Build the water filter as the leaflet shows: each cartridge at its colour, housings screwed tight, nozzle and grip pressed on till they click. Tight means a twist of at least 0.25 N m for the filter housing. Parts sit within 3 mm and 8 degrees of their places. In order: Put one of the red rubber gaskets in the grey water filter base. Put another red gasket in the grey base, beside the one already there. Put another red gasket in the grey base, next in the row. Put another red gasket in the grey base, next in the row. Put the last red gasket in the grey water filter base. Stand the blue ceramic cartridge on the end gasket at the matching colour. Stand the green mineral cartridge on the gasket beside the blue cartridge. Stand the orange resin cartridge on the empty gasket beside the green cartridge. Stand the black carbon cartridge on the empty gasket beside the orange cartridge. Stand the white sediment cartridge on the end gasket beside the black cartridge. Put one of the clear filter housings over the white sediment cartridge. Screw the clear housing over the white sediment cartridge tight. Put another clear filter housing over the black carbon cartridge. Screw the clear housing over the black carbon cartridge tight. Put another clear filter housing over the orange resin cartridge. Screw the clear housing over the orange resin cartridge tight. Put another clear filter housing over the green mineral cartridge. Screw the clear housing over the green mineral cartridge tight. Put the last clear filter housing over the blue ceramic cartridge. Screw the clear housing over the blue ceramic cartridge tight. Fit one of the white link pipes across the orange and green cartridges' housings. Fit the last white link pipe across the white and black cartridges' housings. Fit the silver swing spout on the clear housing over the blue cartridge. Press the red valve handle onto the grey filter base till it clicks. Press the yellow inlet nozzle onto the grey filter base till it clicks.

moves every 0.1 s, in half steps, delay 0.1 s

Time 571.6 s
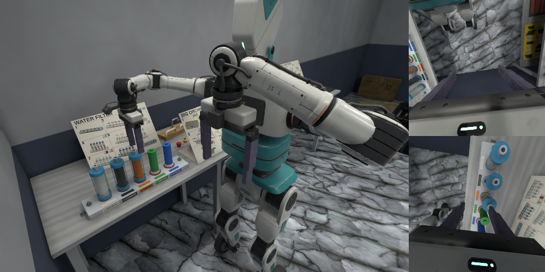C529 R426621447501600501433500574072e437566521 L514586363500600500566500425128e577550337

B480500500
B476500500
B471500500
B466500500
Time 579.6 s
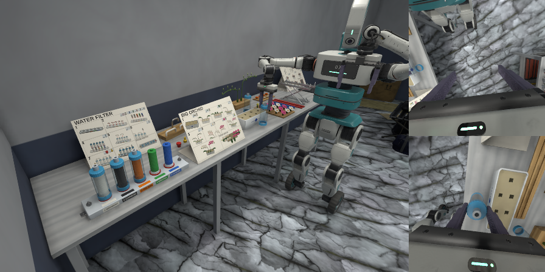C529 R604639606501600500433500574056e614575681 L689586521500600500566500425128e752551494

R500424498
R500420498
R498420500
R498422500
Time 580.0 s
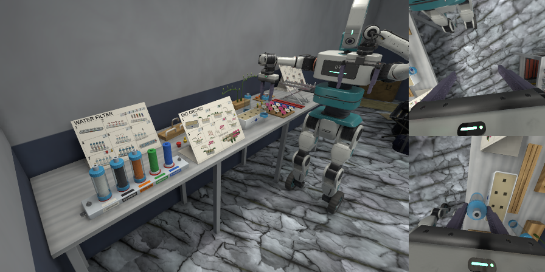C529 R603621606501600500433501574056e614570679 L689586520500600500566500425128e752551494

R498424498e498470484
R498432498e500468484
R496440499e502468488
R496450499e503466492
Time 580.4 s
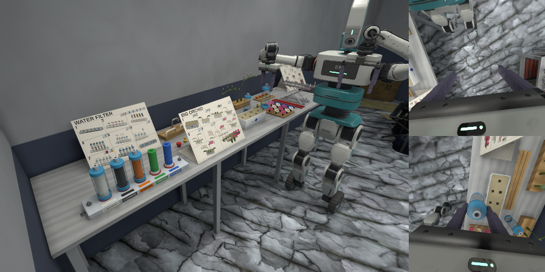C529 R603606606501600500433500574056e614564676 L690586520500600500566500425128e752552494

R496460499e503468494
R498480500e504480498
hold
hold
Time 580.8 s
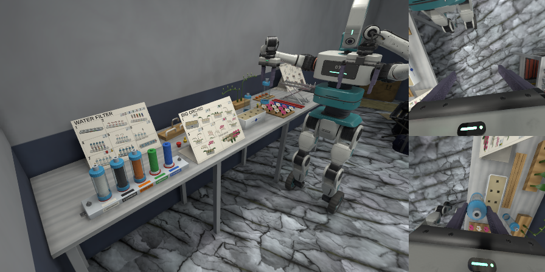C529 R602601605501600500433500574056e614559676 L690586520500600500566500425128e752552494

hold
hold
B503500500
B508500500
B513500500
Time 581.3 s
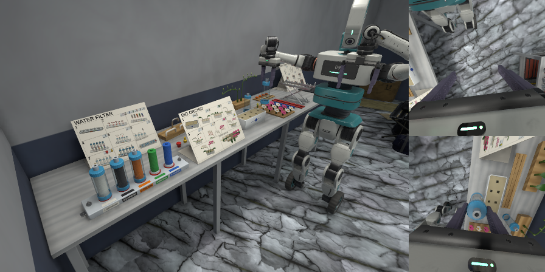C529 R601600605500600500433500574056e613559675 L689586520500600500566500425128e750552493

R498500498 B519500500
B525500500
B530500500
B534500500
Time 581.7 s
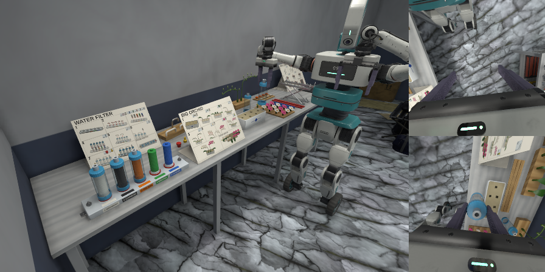C529 R593600598501600500433500574056e605559668 L681586513500600500566500425128e743552486

B539500500
B544500500
B548500500
B552500500
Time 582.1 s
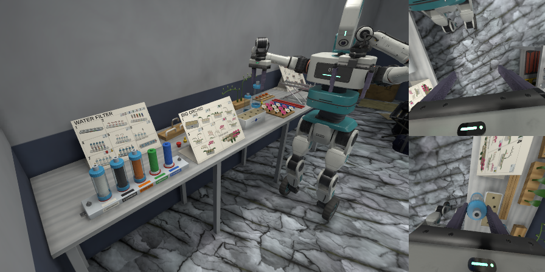C529 R579600585501600500433500574056e591559655 L666586500500600500566500425128e728552474

B556500500
B559500500
B562500500
R500500500 B565500500
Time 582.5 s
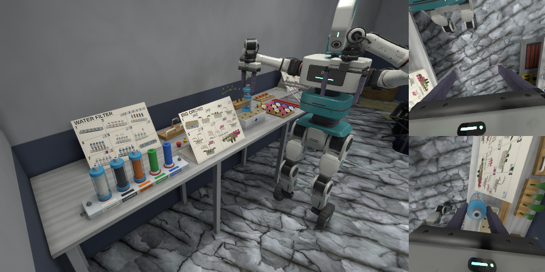C529 R559600567501600500433500574056e571559637 L647586482500600500566500425128e709552456

B567500500
B568500500
B570500500
B571500500
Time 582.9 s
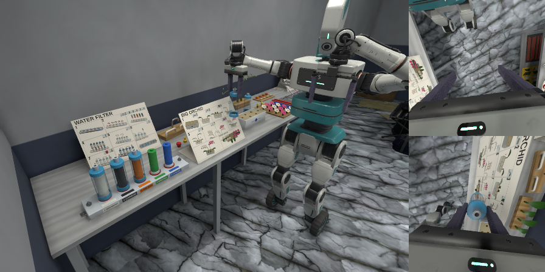C529 R536600547501600500433500574056e549559617 L624586462500600500566500425128e686552436

B572500500
B572500500
B572500500
B571500500
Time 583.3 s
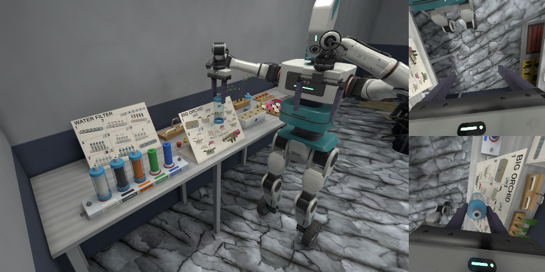C529 R512601526501600500433500574056e524559596 L599586441500600500566500425128e662552414

B570500500
B569500500
B567500500
B564500500
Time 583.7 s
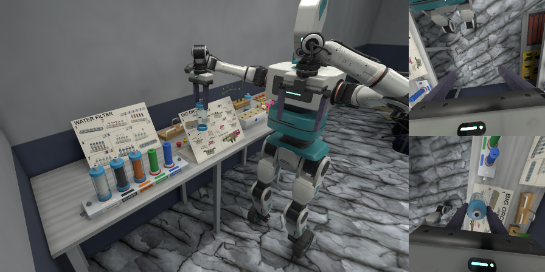C529 R489601505501600500433500574056e501559575 L576586420500600500566500425128e638552394

B561500500
B558500500
B555500500
B552500500
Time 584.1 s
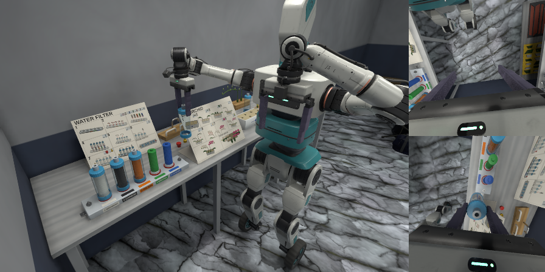C529 R469601487501600500433500574056e482559558 L556586402500600500566500425128e619552376

B548500500
B543500500
B538500500
B533500500
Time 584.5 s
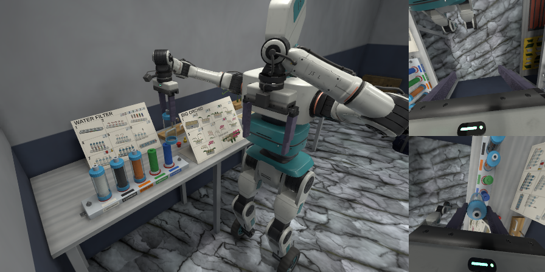C529 R454601474501600500433500574056e467559545 L542586389500600500566500425128e604552363

B528500499
B523500499
B518500500
B513500501
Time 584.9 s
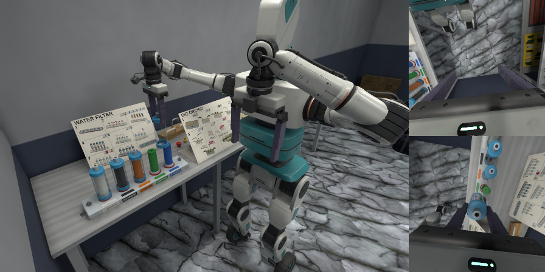C529 R446601467501600500433500574056e459559538 L534586382500600500566500425128e596552356

B507500500
hold
hold
hold
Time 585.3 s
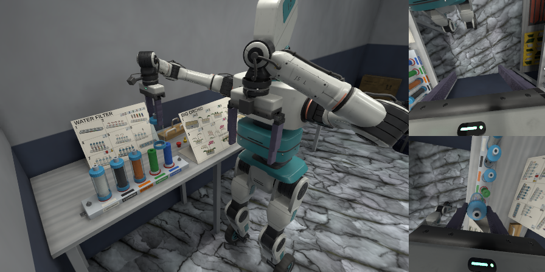C529 R445600466501600500433500574056e458559536 L532586381500600500566500425128e595552355

hold
hold
hold
hold
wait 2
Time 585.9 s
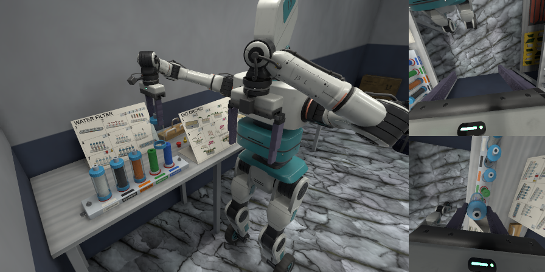C529 R445601466501600500433500574056e458559537 L532586381500600500566500425128e595552355

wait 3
R486500504
R471500510
R461502513
R457502513
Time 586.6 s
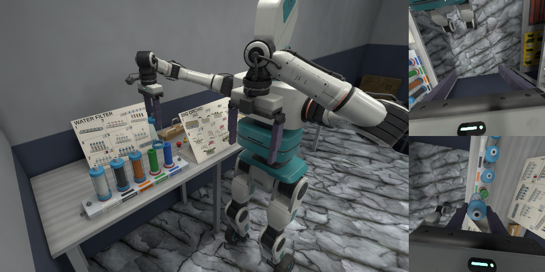C529 R441601468501600500433501574056e458560537 L532586381500600500566500425128e595552355

R461506513
R471510510
R483514506
R494516503
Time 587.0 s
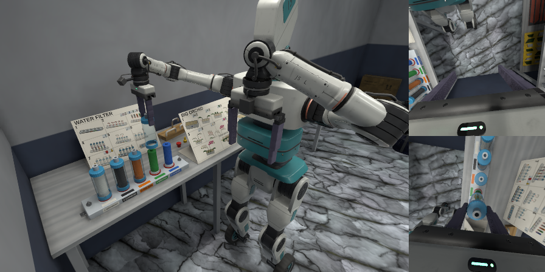C529 R434602470501600500433501574056e457561537 L532586381500600500566500425128e595552355

hold
R500502498
hold
hold
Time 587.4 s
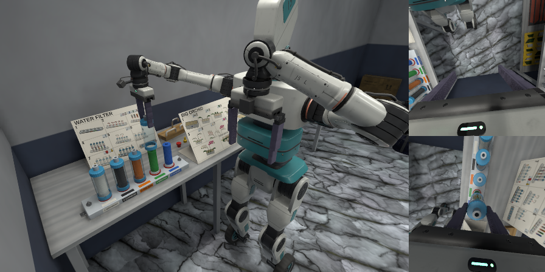C529 R433604470501600500433500574056e457561538 L532586381500600500566500425128e595552355

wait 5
R500506500
R500514502
R500522502
R500526500
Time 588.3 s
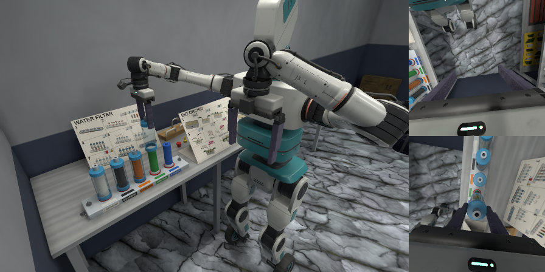C529 R433607470501600500433500574056e457563538 L532586381500600500566500425128e595552355

R500532500
R500536500
R500542502
R500546502
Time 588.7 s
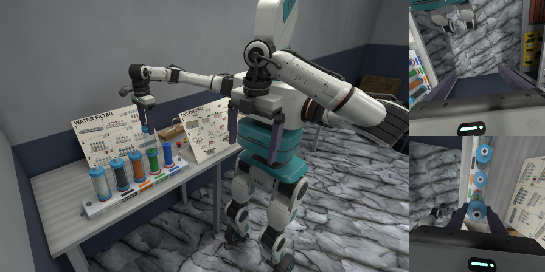C529 R433615470501600500433500574056e457566540 L532586381500600500566500425128e595552355

R502548500
R502546500
R500544500
R500542500
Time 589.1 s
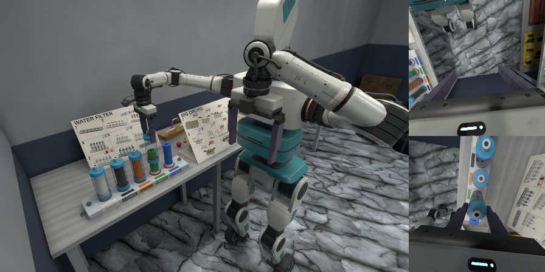C529 R433626470501600500433500574056e457569541 L532586381500600500566500425128e595552355

R500538500
R500532500
R500526500e500500500
R500522500
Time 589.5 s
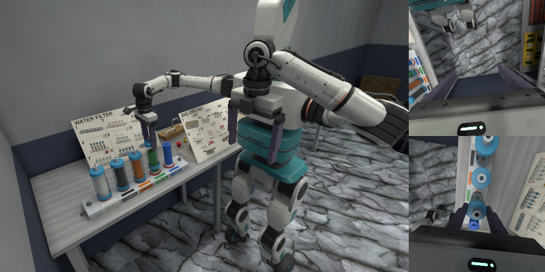C529 R433634470501600500433500574056e458571542 L532586381500600500566500425128e595552355

R500516500
R500514500
R500510500
R500508500
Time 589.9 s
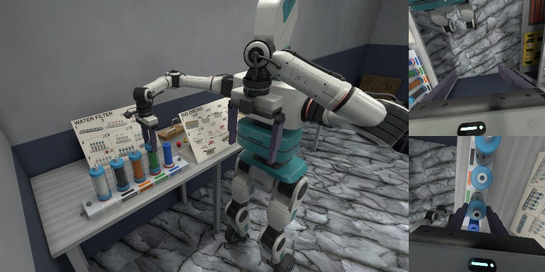C529 R433637470501600500433500574056e458572542 L532586381500600500566500425128e595552355

R500508500
R500508500
hold
hold
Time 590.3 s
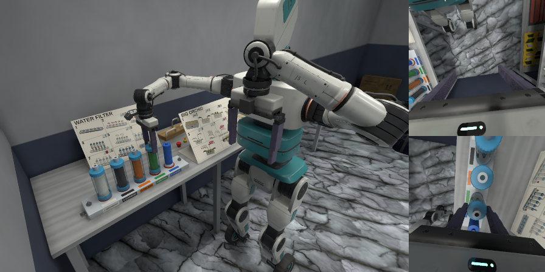C529 R433638470501600500433500574056e457572542 L532586381500600500566500425128e595552355

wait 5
R500502500500514500506
R500502500500526500500
R500502500500524500500
R500502500500522500500
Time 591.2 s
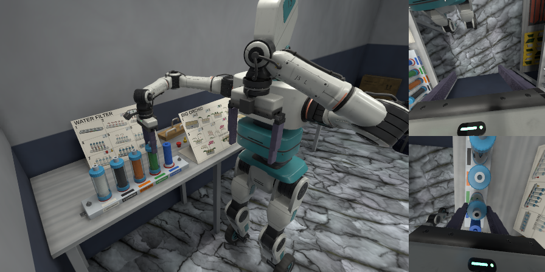C529 R433638470501600500442500582056e458572542 L532586381500600500566500425128e595552355

R500502500500540500500
R500502500500562500500
R500502500500578500500
R500502500500586500500
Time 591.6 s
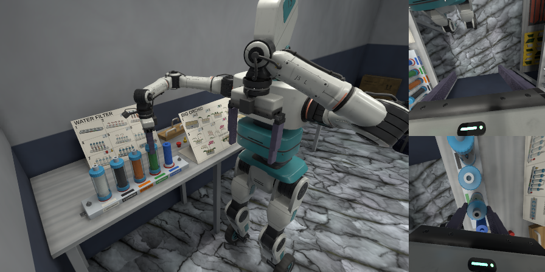C529 R433638471501600500476500597056e457573542 L532586381500600500566500425128e595552355

R500502500500590500500e500494498
R500502500500590500500
R500502500500590500500
R500502500500590500500
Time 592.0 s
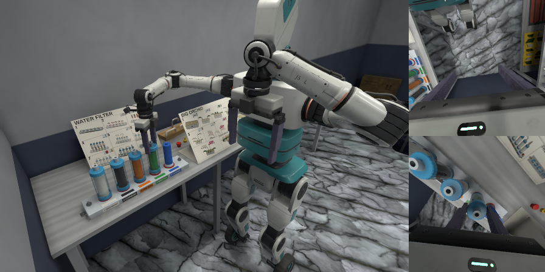C529 R433638471500600499543500590056e458572542 L532586381500600500566500425128e595551355

R500502500500590500500
R500500500500590500500
R500500500500584500500
R500500498500574500500e500494498
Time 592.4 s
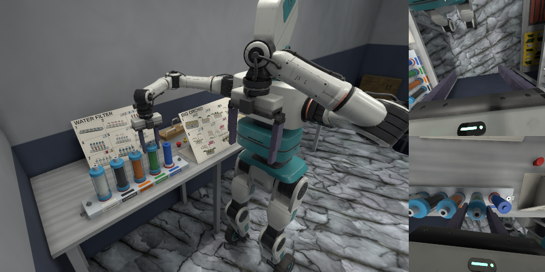C529 R434638471500600499591500542056e457573542 L532586381500600500566500425128e595551355

R500500498500564500500e500492498
R500500498500552500500
R500500498500530500500
R500500498500510500500
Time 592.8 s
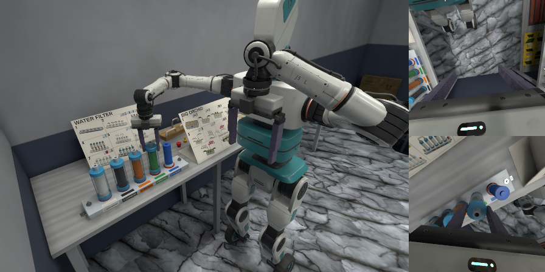C529 R434639471500600499600500499056e457572542 L532586381500600500566500425128e595551355

hold
hold
R500500498500500500515
hold
hold
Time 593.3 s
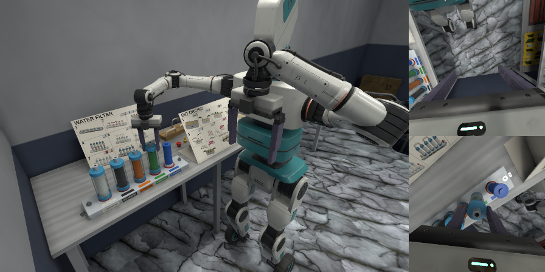C529 R434639471500600499600500497065e457572542 L532586381500600500566500425128e595551355

hold
hold
hold
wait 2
R500500502500478500500
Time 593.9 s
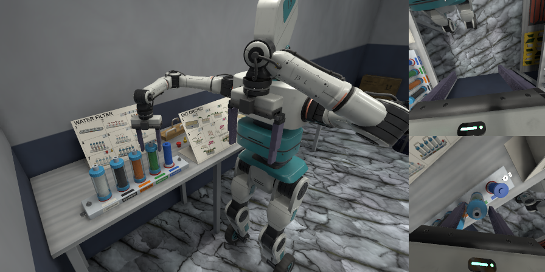C529 R434639471500600499600500497071e457572542 L532586381500600500566500425128e595551355

R500500502500454500500
R498500500500438500500
R498500500500428500500
R500500500500418500500
